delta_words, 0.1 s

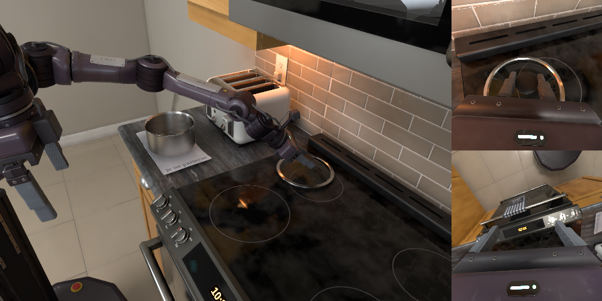R -263 322 386, 14 99 4, -25 0 97, 110. L 256 597 837, 78 62 6, 7 0 -100, 40. Camera 646, 0 56 83, 100 0 0

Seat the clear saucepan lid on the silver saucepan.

R right 0 tipaway 0 L left 6 up 20 near 2 tipaway 0 close 10
